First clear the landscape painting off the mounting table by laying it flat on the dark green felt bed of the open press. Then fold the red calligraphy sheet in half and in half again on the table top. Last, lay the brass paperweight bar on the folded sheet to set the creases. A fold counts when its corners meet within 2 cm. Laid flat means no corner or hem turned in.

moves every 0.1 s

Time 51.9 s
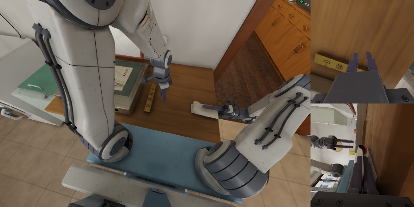C558 R571630331402500522500600500002e616560304 L510617339508600502535499406020e477499296

L455501503496443508500
L459502501497444505500
L463502500498446503500
L470502499499452501500
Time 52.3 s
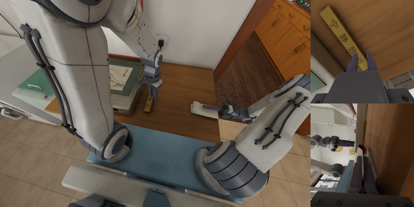C558 R571630331402500522500600500002e616560304 L496617339500600500583500445020e474498296

L478502499499459501500
L487501500500472500500
hold
hold
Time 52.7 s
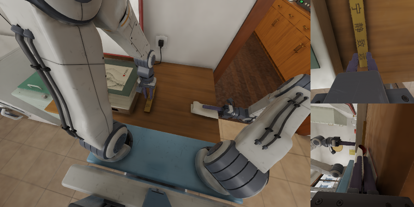C558 R571630331402500522500600500002e616560304 L491618339500600500598500479020e472498296

hold
hold
L503506513500500500538
L505514525
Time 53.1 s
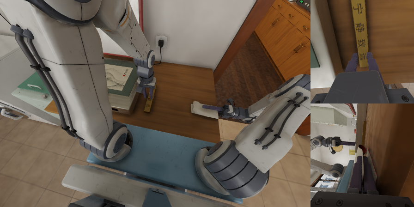C558 R577632327402500521500600500002e622562299 L496620335500600500598500480038e478500291

L506526531
L506534528
L504535519
L502531510
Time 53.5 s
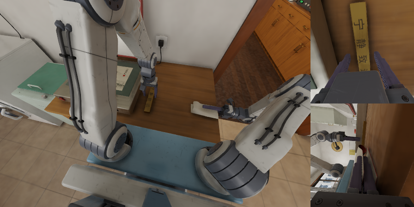C558 R571630331402500522500600500002e616560304 L493628349500600500598500480058e476504310

L500520503
L500511501
hold
L500501500
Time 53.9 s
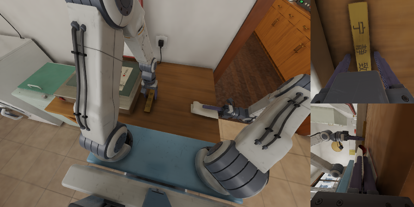C558 R577632327402500521500600500002e622562299 L498635345500600500598500480058e484509309

hold
hold
L500500500500501500460
L500500500500501500460
L500500500500500500460
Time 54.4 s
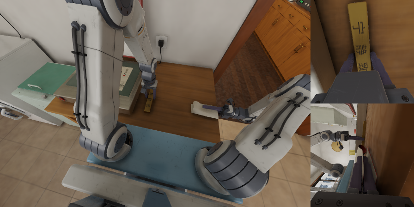C558 R571630331402500522500600500002e616560304 L493633350500600500598500479035e478507314

L500500500500500500490
L500500500500500500490
L500500500500500500490
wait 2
L502492499
L505479498
L513466496500503500500
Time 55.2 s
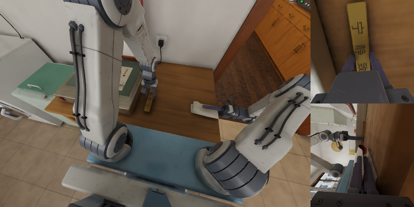C558 R571630331402500522500600499002e616560303 L494630349500600500598500479035e478506313

L524457493500507500500
L538456488500513500500
L550462483500517500500
L553471482500521500500
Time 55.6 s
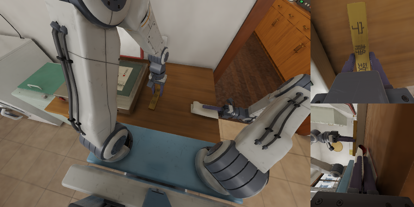C558 R571630331402500522500600500002e616560304 L506618345500600500594500465035e479501303

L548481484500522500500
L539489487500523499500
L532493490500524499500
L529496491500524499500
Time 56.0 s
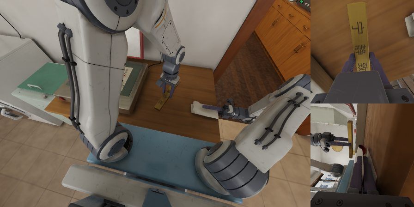C558 R571630331402500522500600500002e616560304 L519615341500600500581500442035e483502300

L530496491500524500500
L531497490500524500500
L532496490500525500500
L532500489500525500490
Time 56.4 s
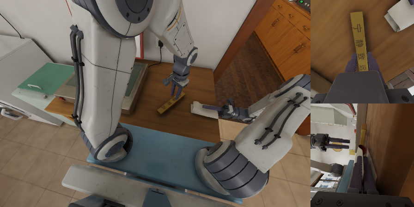C558 R577632327402500521500600500002e622562299 L534616334500600500563500422025e493505294

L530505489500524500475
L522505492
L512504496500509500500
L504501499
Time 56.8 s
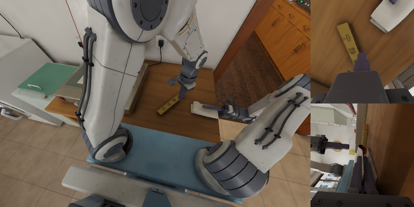C558 R577632327402500521500600500002e622562299 L541617331499600500548500412000e498507295

hold
hold
R500500500 L500500500
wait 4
L492503502500494500540
L483508505500489500540
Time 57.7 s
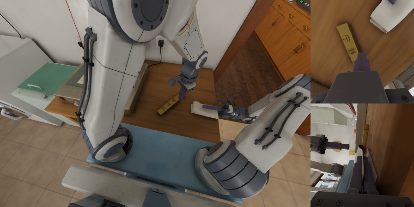C558 R571630331402500522500600500002e616560304 L535615336500600500548500412007e492505299

L475513507500482500540
L474519507500480500523
L479528506500485500500
L486536504500491500500
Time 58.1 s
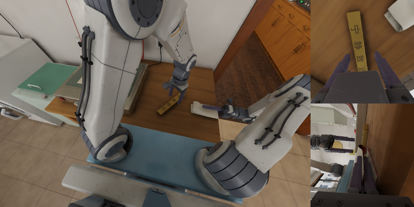C558 R571630331402500522500600500002e616560304 L528621338500600500564500423060e491505302

L492537502
L496532501
L499521500
hold
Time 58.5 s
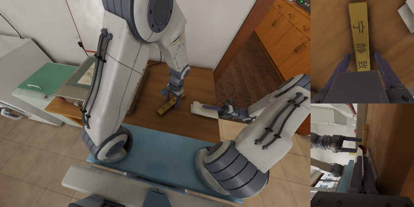C558 R571630331402500522500600500002e616560304 L526632339500600500567500425060e495509307

hold
hold
hold
L500500500500500500460
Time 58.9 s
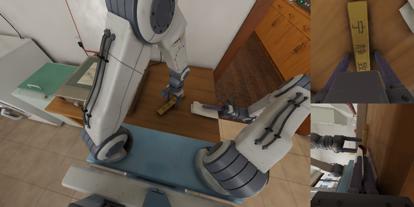C558 R571630331402500522500600500002e616560304 L526633339500600500567500425058e495510308

L500500500500500500460
L500500500500500500460
L500500500500500500490
L500500500500500500490
L500500500500500500490
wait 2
L501493500500501500500
L502481500
L507467498500505500500
